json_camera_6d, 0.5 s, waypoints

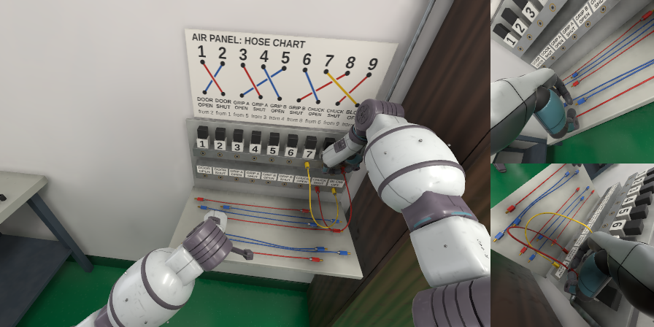R 334 24 774, 47 45 76, -88 19 43, 1, tips 27 42 135, 28 72 136, 9 55 78. L -103 249 729, -20 69 69, -1 71 -71, 3, tips 24 -42 133, 27 -75 136, 9 -55 92. Base. Camera 708, 4 -78 -63
{"right": {"position": [0.334, 0.024, 0.774], "rotation": [-0.044, 0.871, -0.490, -0.884, 0.195, 0.425], "gripper": 0.001, "thumb": [0.027, 0.042, 0.135], "index": [0.028, 0.072, 0.136], "middle": [0.009, 0.055, 0.078]}, "left": {"position": [-0.103, 0.249, 0.729], "rotation": [0.980, 0.151, 0.131, -0.014, 0.707, -0.707], "gripper": 0.003, "thumb": [0.024, -0.042, 0.133], "index": [0.027, -0.075, 0.136], "middle": [0.009, -0.055, 0.092]}, "base": [0.000, 0.000, 0.000]}

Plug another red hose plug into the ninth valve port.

{"right": {"position": [0.336, 0.039, 0.760], "rotation": [-0.117, 0.791, -0.600, -0.875, 0.204, 0.439], "gripper": 0.005, "thumb": [0.026, 0.040, 0.134], "index": [0.027, 0.076, 0.136], "middle": [0.009, 0.054, 0.086]}, "left": {"position": [-0.102, 0.249, 0.729], "rotation": [0.980, 0.151, 0.131, -0.014, 0.707, -0.707], "gripper": 0.003, "thumb": [0.024, -0.042, 0.134], "index": [0.026, -0.075, 0.136], "middle": [0.009, -0.055, 0.093]}, "base": [0.000, 0.000, 0.000]}
